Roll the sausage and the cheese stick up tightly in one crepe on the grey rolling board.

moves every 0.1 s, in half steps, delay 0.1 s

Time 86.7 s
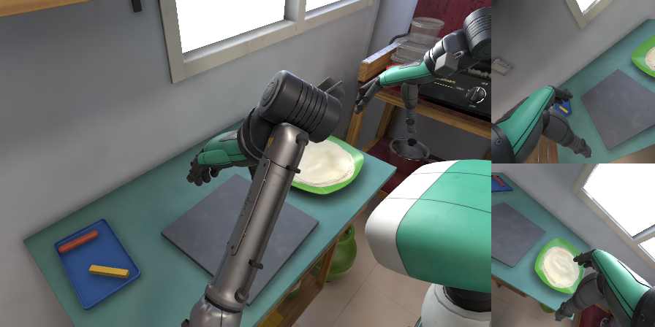C540 R577588395500600500426500567096t515488623i521606624m504606625r487607622l472604602e669581385 L499586337500600500574500433096t515512623i521394624m504394625r487393622l472396602e492595263

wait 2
L500502500
R500502500e504492501 Le501494493
Re508486499 Le500490487
Re511480499 Le502486486
R500502500e510480501 Le500488484
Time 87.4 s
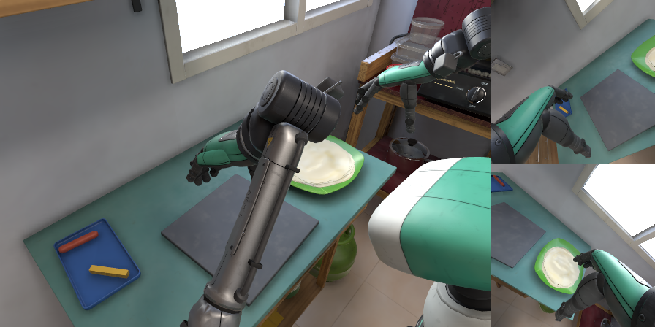C540 R577588395500600500426500567096t515488623i521606624m504606625r487607622l472604602e670580385 L499586337500600500574500433096t515512623i521394624m504394625r487393622l472396602e492593262

Re513476500 L499502502e502484483
Re514472499 Le501480480
Re517468499 Le504476477
R501502498e516466500 Le505474475
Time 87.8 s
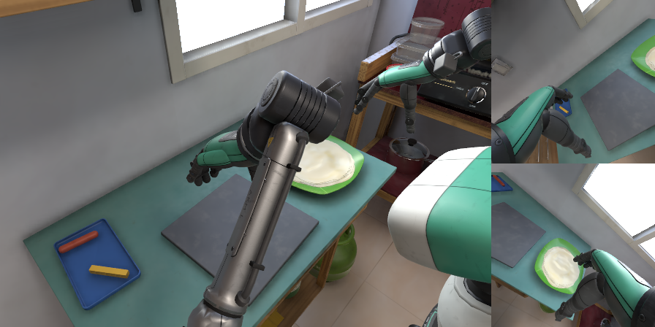C540 R577589395500600500426500567096t515488623i521606624m504606625r487607622l472604602e673575385 L499586337500600500574500433096t515512623i521394624m504394625r487393622l472396602e492590258

Re517462499 L500502500e506474474
Re515460497 Le506472474
Re515460497 Le506470474
Re513460498 Le508470475
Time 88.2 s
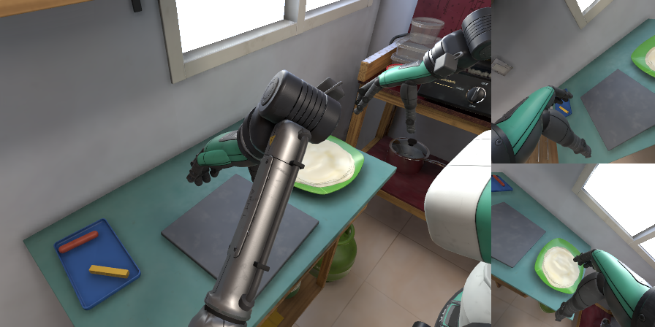C540 R577589395500600500426500567096t515488623i521606624m504606625r487607622l472604602e676566384 L499586337500600500574500433096t515512623i521394624m504394625r487393622l472396602e494584253

Re513458498 Le510470477
Re511456496 Le510468477
Re511456496 Le508468478
Re508456497 Le510468479
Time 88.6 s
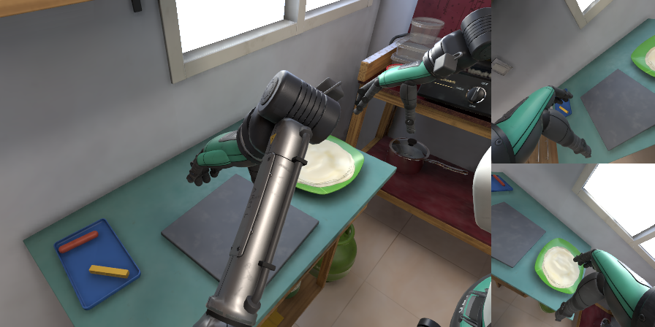C540 R577589395500600500426500567096t515488623i521606624m504606625r487607622l472604602e679557384 L499586337500600500574500433096t515512623i521394624m504394625r487393622l472396602e495577248

Re508456497 Le510468479
Re507456495 Le510468482
Re505458497 L501500498e509470484
R501498498e504458498 Le509472484
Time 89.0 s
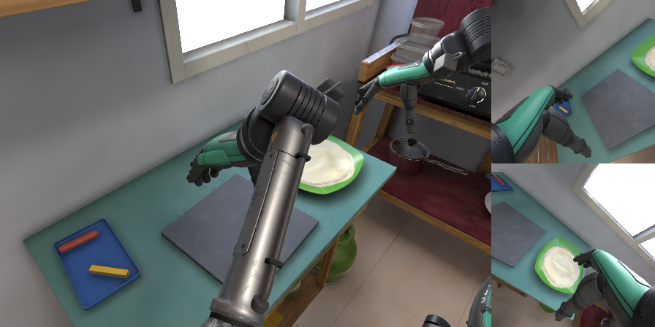C540 R577589395500600500426500567096t515488623i521606624m504606625r487607622l472604602e681547383 L499586337500600500574500433096t515512623i521394624m504394625r487393622l472396602e498570244

Re503454497 L501498498e510468485
Re501452496 L500498500e509466487
Re500454497 Le509468487
Re498458499 Le508472488
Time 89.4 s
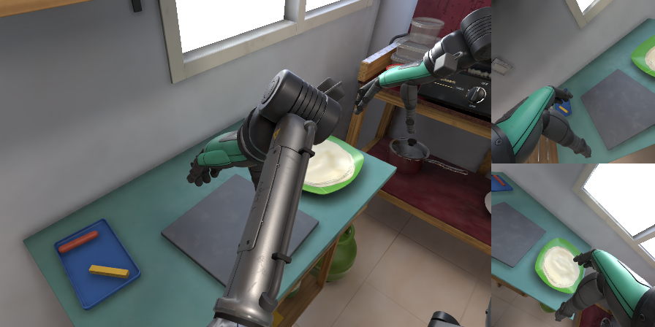C540 R577589394500600500426500567096t515488623i521606624m504606625r487607622l472604602e681537382 L499586337500600500574500433096t515512623i521394624m504394625r487393622l472396602e499563241

R500498500e498466499 L500498500e507478492
Re498476499 Le505484494
Re500484500 Le504488495
R500496500 L500496500
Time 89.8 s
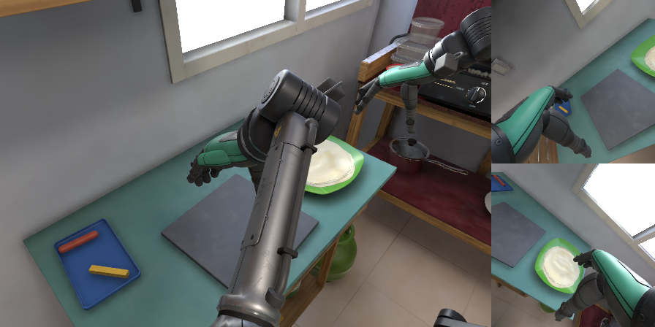C540 R577589394500600500426500567096t515488623i521606624m504606625r487607622l472604602e680530382 L499586337500600500574500433096t515512623i521394624m504394625r487393622l472396602e501558239

Re501492498
L501498498
hold
hold
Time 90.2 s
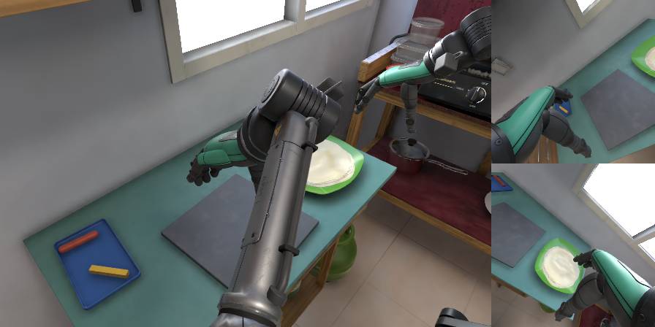C540 R577588395500600500426500567096t515488623i521606624m504606625r487607622l472604602e680528382 L499586337500600500574500433096t515512623i521394624m504394625r487393622l472396602e501557238

hold
E500501
E503516
E509544
E516578
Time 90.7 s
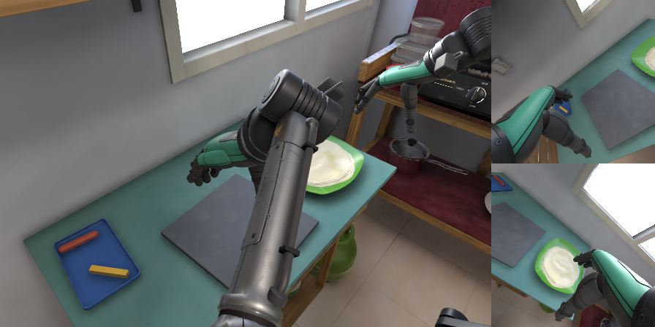C540 R577588394500600500426500567096t515488623i521606624m504606625r487607622l472604602e680528382 L499586337500600500574500433096t515512623i521394624m504394625r487393622l472396602e501557238

E521605
E523616
E521609
E516583
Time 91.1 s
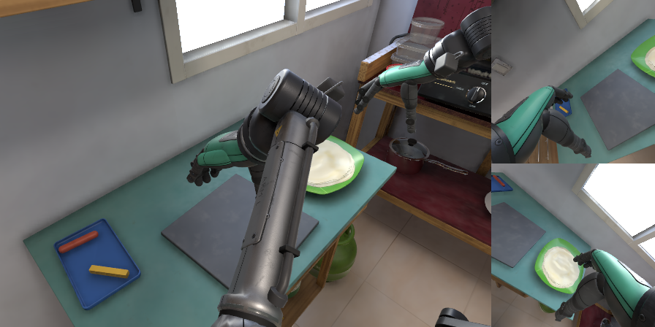C540 R577588394500600500426500567096t515488623i521606624m504606625r487607622l472604602e680528382 L499586337500600500574500433096t515512623i521394624m504394625r487393622l472396602e501557238

hold
hold
hold
hold
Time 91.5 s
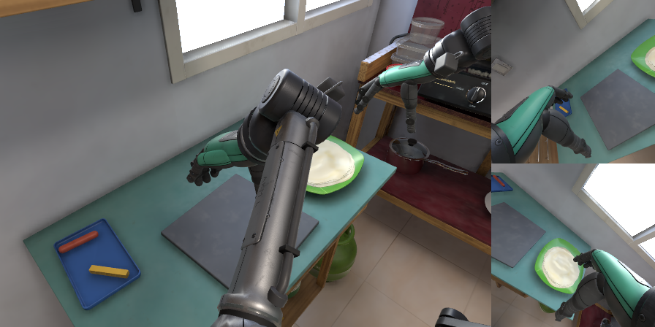C540 R577588394500600500426500567096t515488623i521606624m504606625r487607622l472604602e680528382 L499586337500600500574500433096t515512623i521394624m504394625r487393622l472396602e501557238

hold
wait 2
B501500500
B507500500
B515500500
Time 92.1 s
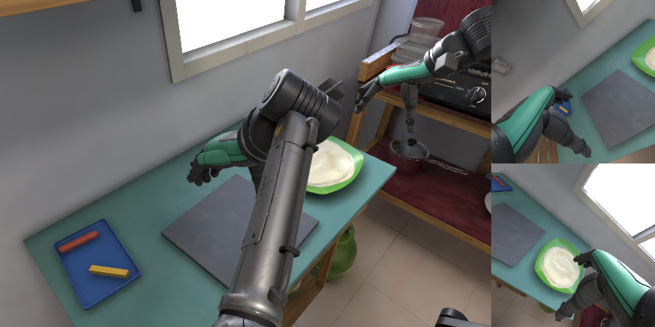C540 R577588394500600500426500567096t515488623i521606624m504606625r487607622l472604602e680528382 L499586337500600500574500433096t515512623i521394624m504394625r487393622l472396602e501557238

B523500500
B529500500
B533500500
B535500500
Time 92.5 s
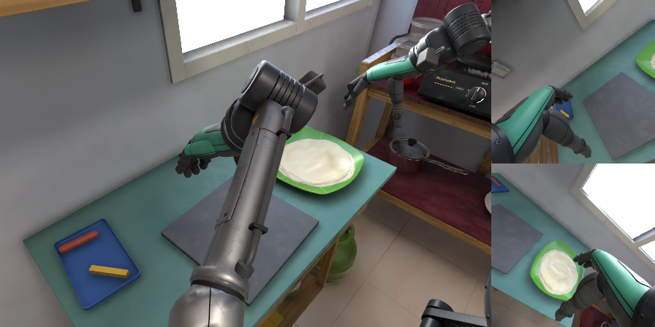C540 R572588399500600501426500567096t515488623i521606624m504606625r487607622l472604602e674528388 L494586342500600500574501433096t515512623i521394624m504394625r487393622l472396602e494557245

B534500500
B530500501
B523500501
B516500500
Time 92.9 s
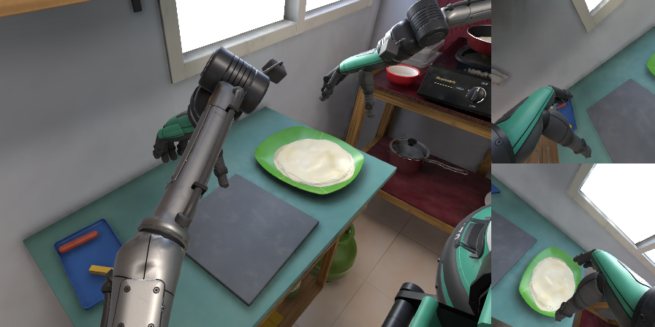C540 R559588411500600500426500567096t515488623i521606624m504606625r487607622l472604602e663528398 L481586353500600500574500433096t515512623i521394624m504394625r487393622l472396602e484557254

hold
hold
hold
hold
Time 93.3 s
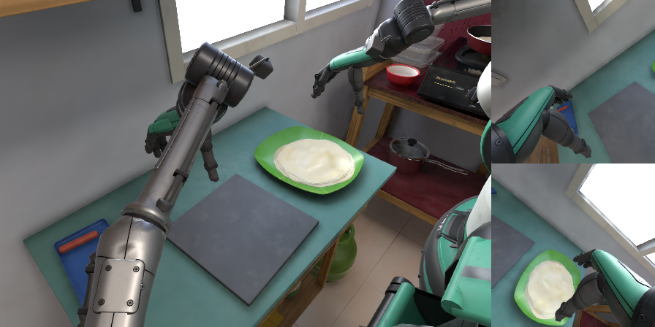C540 R556588413500600500426500567096t515488623i521606624m504606625r487607622l472604602e660528400 L478586355500600500574500433096t515512623i521394624m504394625r487393622l472396602e481557257

hold
hold
hold
hold
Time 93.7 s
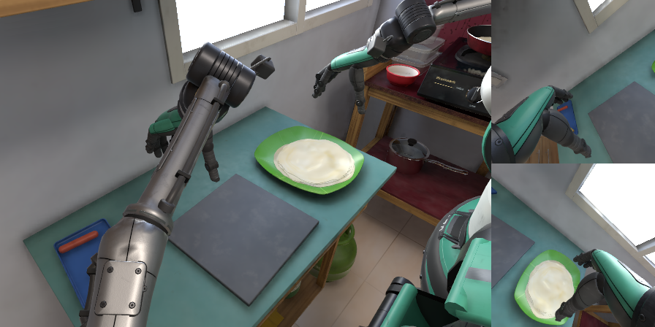C540 R556588413500600500426500567096t515488623i521606624m504606625r487607622l472604602e660528400 L478586355500600500574500433096t515512623i521394624m504394625r487393622l472396602e481557257

hold
R503498503
R508498515
R517496528499498499500
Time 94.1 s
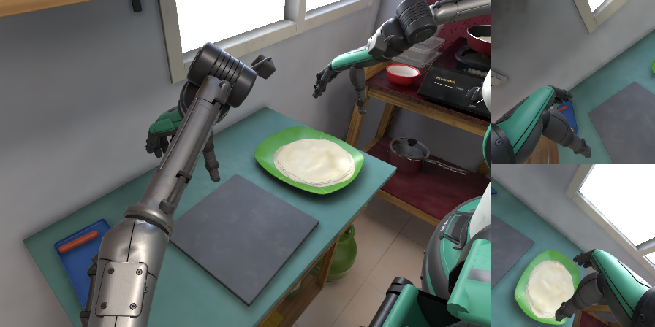C540 R557588413500600500426500567096t515488623i521606624m504606625r487607622l472604602e660528400 L479586355500600500574500433096t515512623i521394624m504394625r487393622l472396602e481557257

R527496540497496497500e527526500
R537498550497494497500
R542504556496492498500e537550505
R543512558493486498500
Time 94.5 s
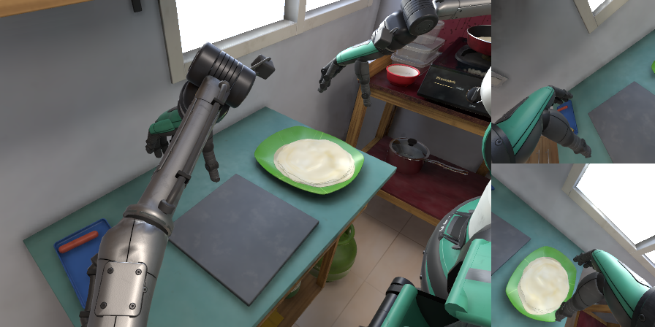C540 R561588420501600499424502565096t515488623i521606624m504606625r487607622l472604602e666535401 L478586355500600500574500433096t515512623i521394624m504394625r487393622l472396602e481557257

R542524553490478498500e531570510
R537538545489470497500
R525548534489462499500e510586518
R510558520489454502500e497596524
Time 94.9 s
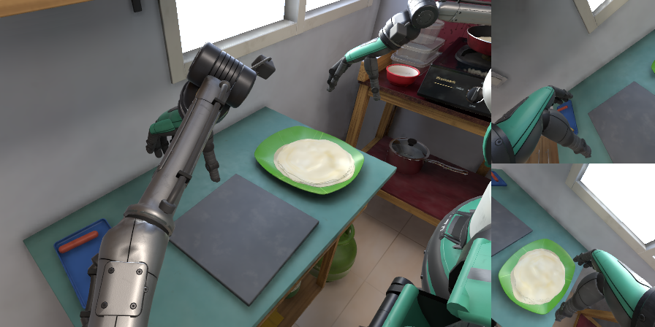C540 R571593432503600492415507552096t515488623i521606624m504606625r487607622l472604602e673550403 L479586355500600500574500433096t515512623i521394624m504394625r487393622l472396602e481557257

R491564505491444505500
R472564490494438508500e466588531
R457566476495432510500e450580531
R441556467501428513500e437566532
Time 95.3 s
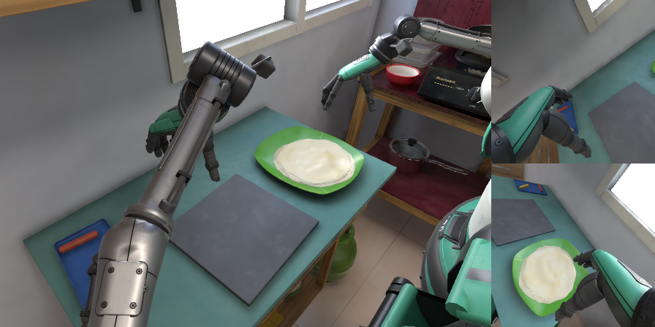C540 R571604434504599486402506520096t515488623i521606624m504606625r487607622l472604602e669570409 L479586355500600500574500433096t515512623i521394624m504394625r487393622l472396602e481557257

R437552459502430514500e432554529
R436542455505432514500e432542526
R438532454508438515500e432526523
R443524457508444515500e437516519
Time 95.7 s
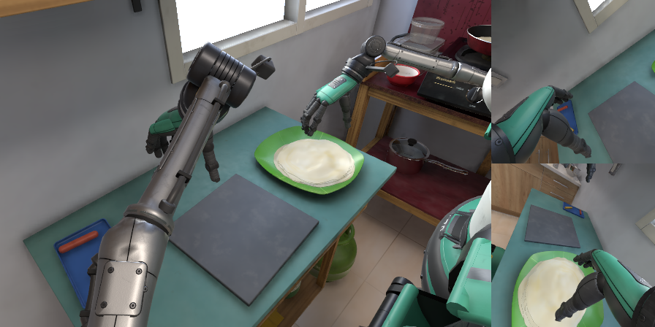C540 R557617425501599488408496462096t515488623i521606624m504606625r487607622l472604602e655582415 L478586355500600500574500433096t515512623i521394624m504394625r487393622l472396602e481557257

R453516462506452513500e445508514
R463512471506462510500
R474508480505474509500e470502505
R485506486502486506500
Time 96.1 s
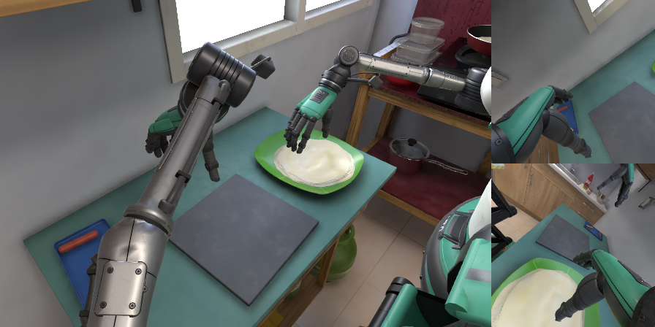C540 R546622418496600493428492431096t515488623i521606624m504606625r487607622l472604602e642585419 L478586355500600500574500433096t515512623i521394624m504394625r487393622l472396602e481557257

R495502494501494501500
hold
hold
R500504500t500502501i500498501m500498500r500498500l500499501
